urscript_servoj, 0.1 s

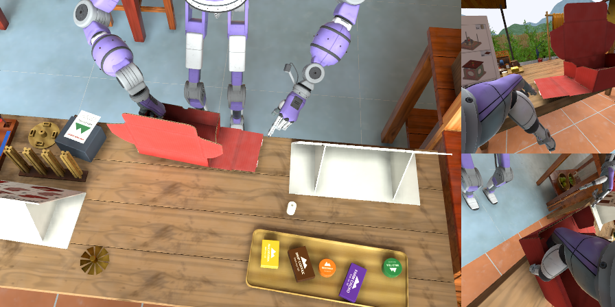R joints 60 41 -52 96 59 -70 -71, 495 -173 804, 40 -29 -87, -19 90 -39, 0, tips 19 34 123, 17 53 124, 7 45 63, -10 43 55. L joints 36 70 -53 100 -8 2 100, 453 256 806, 18 -51 -84, -96 10 -26, 70, tips 15 12 123, 16 -101 125, 6 -44 75, -10 -40 66. Torso joints 456. Base. Camera 1315 214 2142, -48 -6 -88, -10 100 -2
servoj([1.0404, 0.7172, -0.9106, 1.6818, 1.0236, -1.2213, -1.2415]) # right
rq_move(255) # right
set_thumb([0.019, 0.034, 0.123]) # right
set_index([0.017, 0.053, 0.124]) # right
set_middle([0.007, 0.045, 0.063]) # right
set_ring([-0.010, 0.043, 0.055]) # right
servoj([0.6365, 1.2167, -0.9282, 1.7384, -0.1353, 0.0424, 1.7379]) # left
rq_move(69) # left
set_thumb([0.015, 0.012, 0.123]) # left
set_index([0.016, -0.101, 0.125]) # left
set_middle([0.006, -0.044, 0.075]) # left
set_ring([-0.010, -0.040, 0.066]) # left
set_torso([0.456])
set_base([0.000, 0.000, 0.0000])

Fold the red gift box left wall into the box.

servoj([1.0402, 0.7082, -0.9180, 1.6626, 1.0157, -1.2165, -1.2511]) # right
set_thumb([0.012, 0.066, 0.108]) # right
set_index([0.024, 0.021, 0.104]) # right
set_ring([-0.010, 0.043, 0.056]) # right
servoj([0.6346, 1.1016, -0.8846, 1.5629, -0.1837, 0.1979, 1.7262]) # left
rq_move(68) # left
set_thumb([0.015, 0.013, 0.123]) # left
set_index([0.016, -0.106, 0.124]) # left
set_middle([0.006, -0.044, 0.074]) # left
set_base([0.000, 0.000, 0.0001])
